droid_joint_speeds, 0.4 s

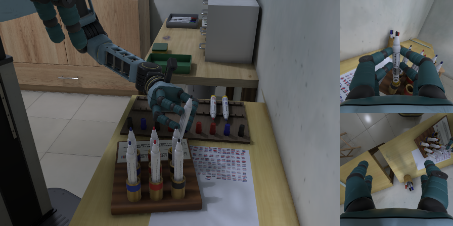R joints 92 37 -66 78 86 -115 -49, 536 -221 1138, 0 0 -100, 0 100 0, 112, tips 19 -66 131, 19 66 131, -19 66 131, -19 -66 131. L joints -8 14 -13 97 111 -20 6, 540 102 896, 83 -56 0, -54 -80 27, 11, tips 19 14 130, 19 -14 131, -19 -14 130, -19 13 131. Torso joints 723. Base. Camera 822 -383 1241, -47 72 -51, 84 55 0

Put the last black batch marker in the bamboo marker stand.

[0.00, 0.00, 0.00, 0.00, 0.00, 0.00, 0.00, 0.00, 0.000, 0.000, 0.000, 0.000, 0.000, 0.000, 0.000, 0.000, 0.000, 0.000, 0.000, 0.000, -0.04, -0.07, 0.00, 0.02, -0.11, 0.01, -0.26, 1.00, 0.000, 0.000, 0.000, 0.000, 0.000, 0.000, 0.000, 0.000, 0.000, 0.000, 0.000, 0.000, 0.000, 0.000, 0.000, 0.000]
